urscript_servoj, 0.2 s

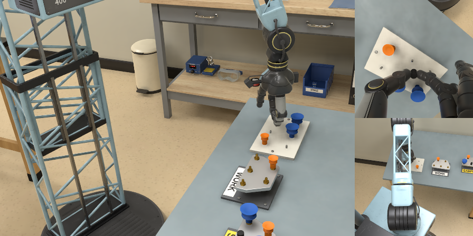R joints -31 70 5 93 -16 17 -92, 604 378 916, 0 0 -100, -76 64 0, 10, tips 0 -18 175, 30 100 174, 0 15 177, -30 100 174. Torso joints 853. Camera 1327 -689 1709, -64 57 -52, 70 71 -8
servoj([-0.5380, 1.2289, 0.0902, 1.6178, -0.2863, 0.3017, -1.5996])
rq_move(239)
set_thumb([0.000, -0.018, 0.175])
set_index([0.030, 0.100, 0.174])
set_middle([0.000, 0.015, 0.177])
set_ring([-0.030, 0.100, 0.174])
set_torso([0.853])

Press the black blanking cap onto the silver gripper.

servoj([-0.5288, 1.1796, 0.0987, 1.6522, -0.2895, 0.3210, -1.5998])
rq_move(255)
set_thumb([0.000, -0.004, 0.170])
set_index([0.030, 0.100, 0.175])
set_middle([0.000, -0.006, 0.168])
set_ring([-0.030, 0.100, 0.175])
